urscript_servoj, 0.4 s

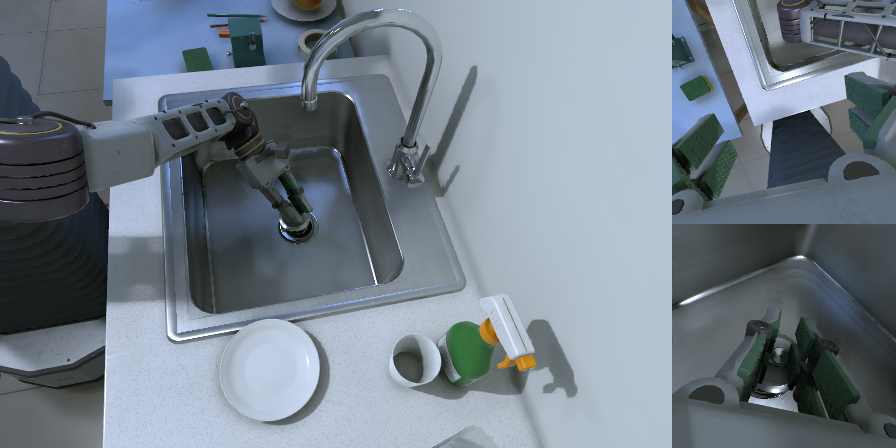R joints 90 15 -126 73 52 -81 127, 720 -214 817, 47 -63 -62, -79 -61 1, 19. L joints 106 29 -74 105 -78 101 -100, 474 10 1204, 15 -9 -98, -1 -100 9, 112. Torso joints 329. Camera 637 -701 1629, 17 47 -87, 97 -21 7
servoj([1.5664, 0.2676, -2.1912, 1.2793, 0.9075, -1.4179, 2.2098]) # right
rq_move(213) # right
servoj([1.8451, 0.5050, -1.2943, 1.8396, -1.3541, 1.7713, -1.7508]) # left
rq_move(0) # left
set_torso([0.329])

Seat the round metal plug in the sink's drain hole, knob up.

servoj([1.4756, 0.2438, -2.1587, 1.1863, 0.8462, -1.3873, 2.1984]) # right
rq_move(255) # right
servoj([1.8422, 0.5069, -1.2960, 1.8436, -1.3561, 1.7684, -1.7496]) # left
set_torso([0.330])
